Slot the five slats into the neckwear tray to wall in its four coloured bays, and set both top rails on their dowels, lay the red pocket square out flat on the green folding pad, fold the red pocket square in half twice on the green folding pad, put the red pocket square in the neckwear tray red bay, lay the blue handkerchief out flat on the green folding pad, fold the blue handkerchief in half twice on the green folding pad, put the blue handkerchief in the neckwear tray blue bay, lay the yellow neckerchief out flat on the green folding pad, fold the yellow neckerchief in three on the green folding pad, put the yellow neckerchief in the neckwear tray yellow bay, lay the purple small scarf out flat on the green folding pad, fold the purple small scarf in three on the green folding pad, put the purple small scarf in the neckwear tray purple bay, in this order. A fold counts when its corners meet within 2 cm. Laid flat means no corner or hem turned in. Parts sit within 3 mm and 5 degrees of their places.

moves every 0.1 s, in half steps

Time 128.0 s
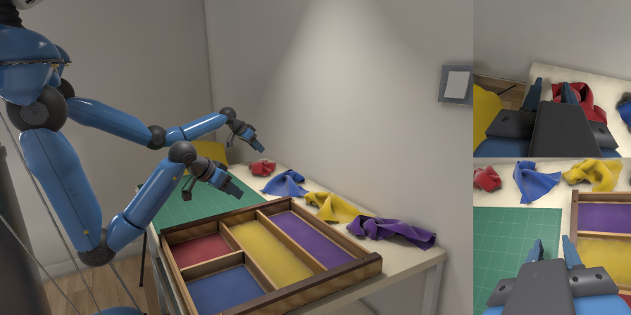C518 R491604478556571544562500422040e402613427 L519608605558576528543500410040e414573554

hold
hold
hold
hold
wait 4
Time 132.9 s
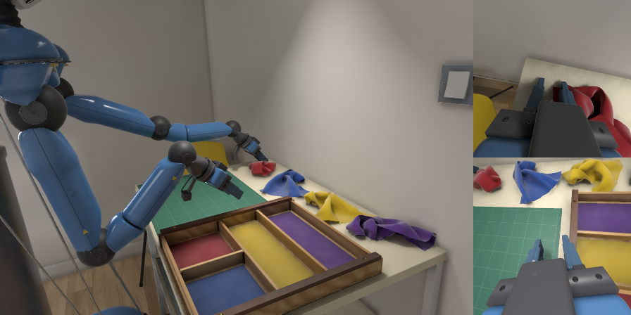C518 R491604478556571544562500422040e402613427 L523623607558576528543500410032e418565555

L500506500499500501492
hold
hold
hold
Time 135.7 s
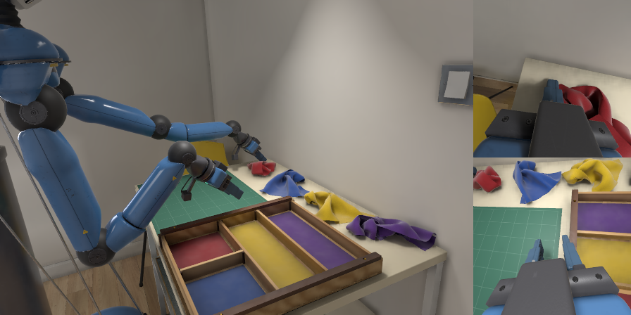C518 R491604478556571544562500422040e402613427 L523623607558576528543500410000e419564556

L497510500
hold
hold
hold
L497508500
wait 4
L497510500
hold
hold
L497508500
hold
hold
L497510500
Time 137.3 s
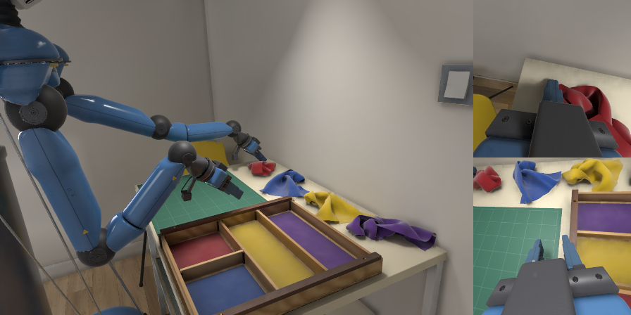C518 R491604478556571544562500422040e402613427 L523623607558576528543500410000e419564556

hold
hold
L497508500
hold
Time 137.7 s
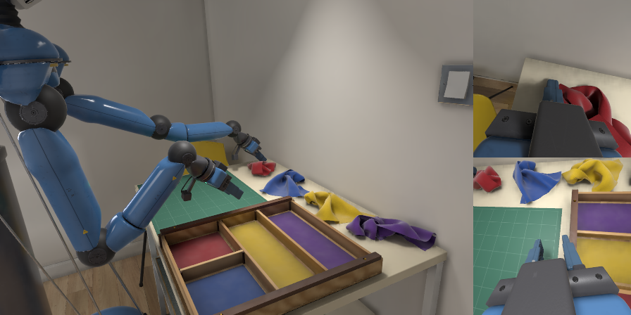C518 R491604478556571544562500422040e402613427 L524623607558576528543500410000e419564556

hold
L497510500
hold
hold
L497508500
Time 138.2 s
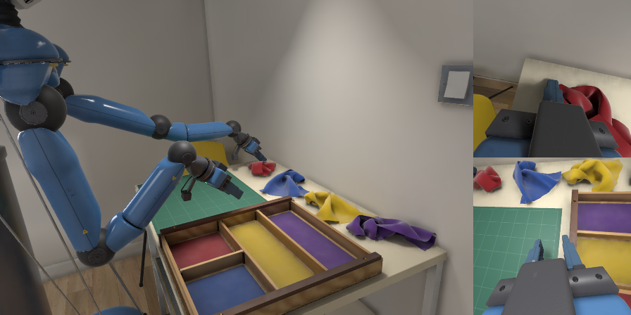C518 R491604478556571544562500422040e402613427 L523623607558576528543500410000e419564556

hold
hold
L497510500
hold
hold
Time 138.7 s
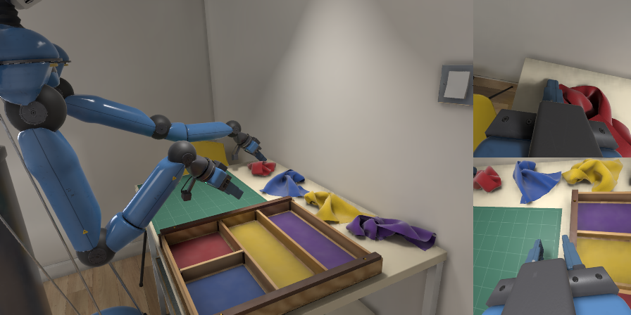C518 R491604478556571544562500422040e402613427 L524623607558576528543500410000e419564556

L497508500
hold
hold
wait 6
L499500501500500500500
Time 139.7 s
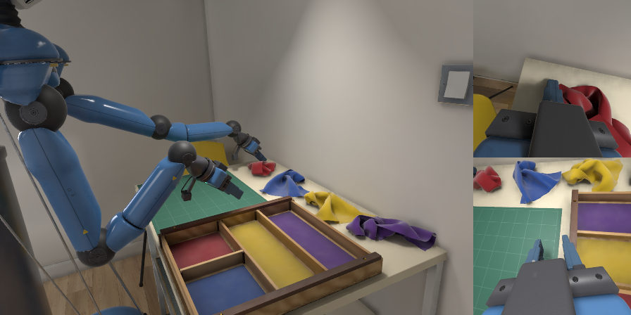C518 R491604478556571544562500422040e402613427 L523623607558576528543500410000e419564556

L496498502
L497488503
L497478500500500500536
L497472497
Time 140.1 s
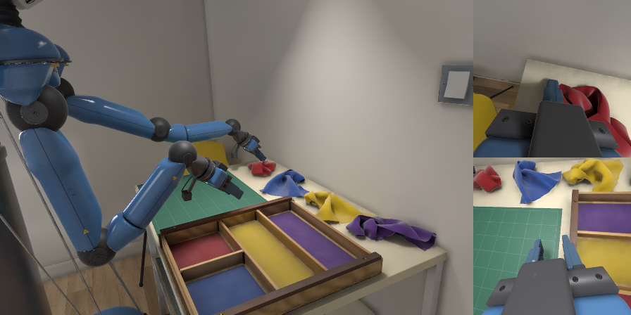C518 R491604478556571544562500422040e402613427 L523621607558576528543500410000e417567555

L497474494
L498474493
L498478493
L500482494
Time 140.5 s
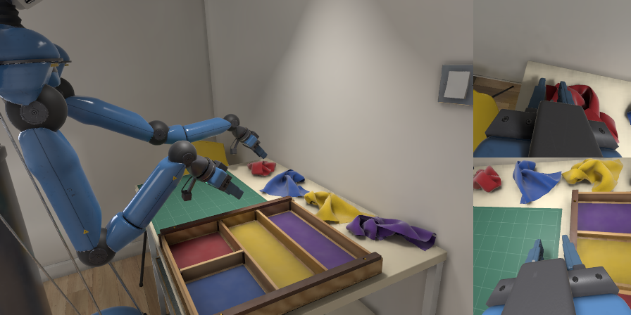C518 R491604478556571544562500422040e402613427 L522615606558576528543500410035e416569554

L501486496
hold
hold
hold
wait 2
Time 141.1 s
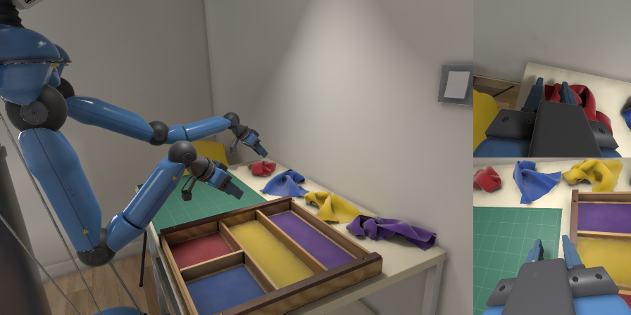C518 R491604478556571544562500422040e402613427 L523614605558576528543500410036e416569554

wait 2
L498502496500500500490
L498506490
L496510483
L495512479
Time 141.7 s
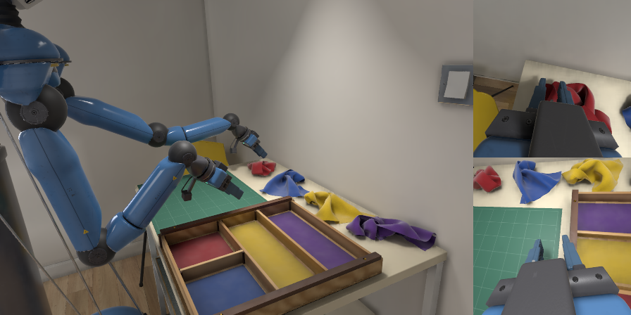C518 R491604478556571544562500422040e402613427 L522615604558576528543500410026e416571553

L495514479
L495514482
L495516487
L497516492
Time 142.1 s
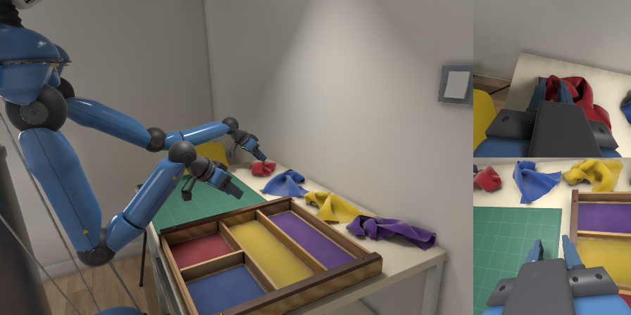C518 R491604478556571544562500422040e402613427 L521618599558576528543500410026e414575550

L498512496
L499508499
L499502499
hold
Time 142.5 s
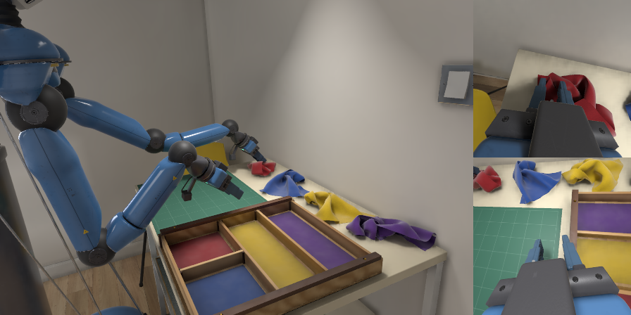C518 R491604478556571544562500422040e402613427 L521620599558576528543500410026e413576550

hold
L500500500
hold
L500500500
L500502500
L500506500
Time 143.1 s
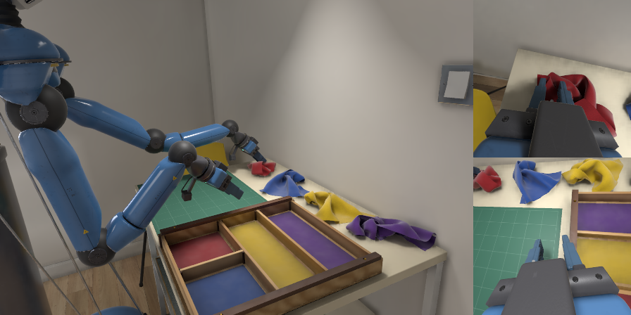C518 R491604478556571544562500422040e402613427 L521621598558576528543500410026e414576550

L500508500
L500508500
L501506501
L501508501
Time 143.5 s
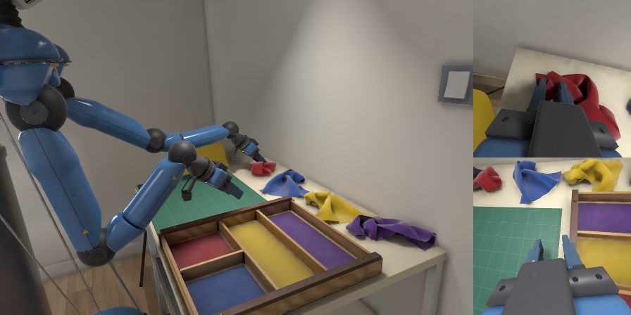C518 R491604478556571544562500422040e402613427 L521622599558576528543500410026e414576550

L500508500
L500508500
L500500500
hold
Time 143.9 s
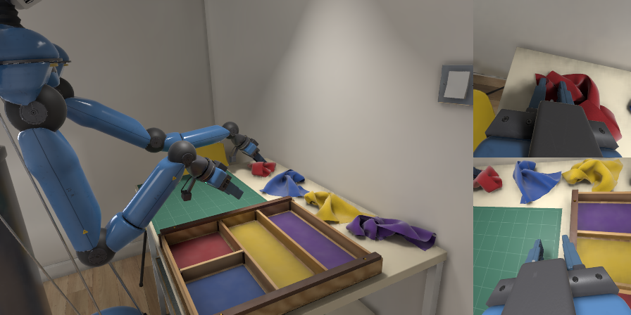C518 R491604478556571544562500422040e402613427 L521623599558576528543500410026e414575550

hold
hold
hold
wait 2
L499504499
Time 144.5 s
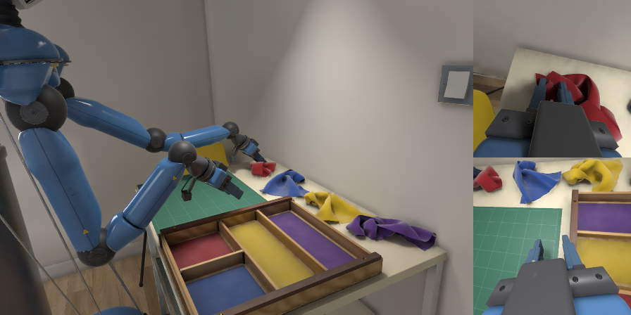C518 R491604478556571544562500422040e402613427 L521623599558576528543500410026e414575550

hold
hold
L500506500499500501490
hold
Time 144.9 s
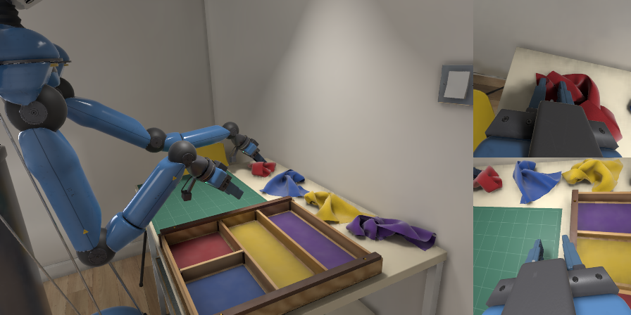C518 R491604478556571544562500422040e402613427 L521623599558576528543500410026e414575550

hold
L499508501
hold
hold
hold
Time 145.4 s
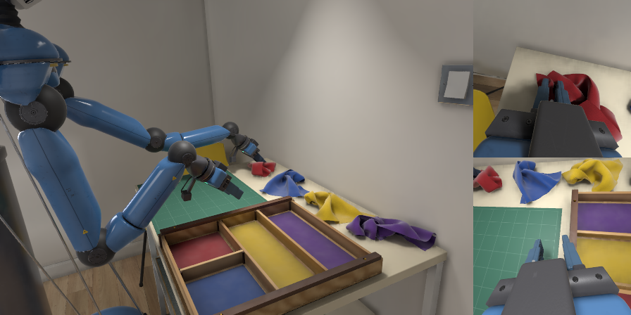C518 R491604478556571544562500422040e402613427 L521623599558576528543500410017e414575550

hold
L499506499501500501492
hold
L499508501
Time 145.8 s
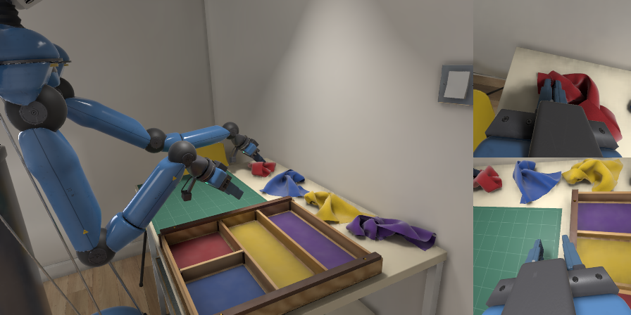C518 R491604478556571544562500422040e402613427 L521623598558576528543500410008e414576550

L499508501
L499508501499500501495
hold
L499508501
